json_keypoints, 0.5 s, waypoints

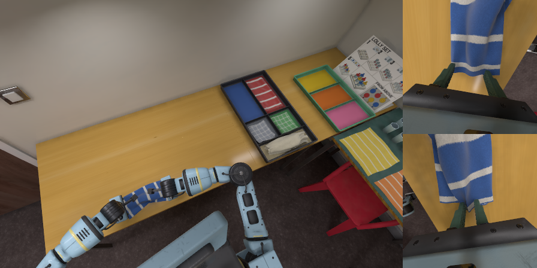R 533 -40 839, 25 1 -97, 97 0 25, 21. L 532 199 845, 24 0 -97, -97 0 -24, 67. Base. Camera 251 -48 1943, 41 -22 -89, -41 -91 4
{"right": {"points": [503.2, -40.3, 955.4, 513.2, -39.7, 834.1, 552.7, -39.7, 844.2]}, "left": {"points": [503.1, 198.9, 961.8, 489.7, 199.5, 834.9, 574.4, 199.2, 855.9]}, "base": [0.0, 0.0, 0.000]}

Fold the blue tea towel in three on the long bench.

{"right": {"points": [494.4, -40.1, 956.0, 498.4, -39.9, 833.3, 548.8, -39.9, 845.9]}, "left": {"points": [502.8, 199.1, 959.0, 489.1, 200.2, 832.0, 574.2, 199.7, 853.1]}}
